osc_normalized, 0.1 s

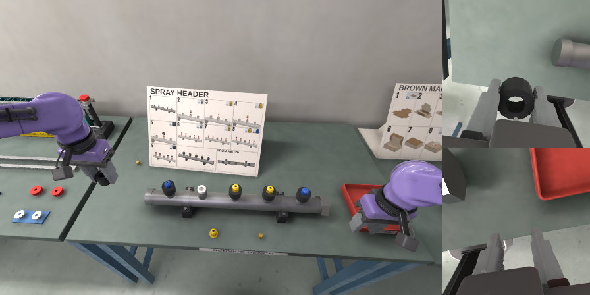R 382 -352 93, 1 -1 -100, 0 -100 1, 34. L 424 345 182, 0 0 -100, 0 -100 0, 37. Base. Head 5 46. Camera 130 7 627, 69 5 -72, 8 -100 0

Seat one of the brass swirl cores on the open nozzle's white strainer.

[-0.001, 0.140, 0.003, 0.000, 0.000, 0.000, 0.27, 0.000, 0.000, 0.000, 0.000, 0.000, 0.000, 0.42, 0.000, 0.000, 0.000, 0.000, 0.000]
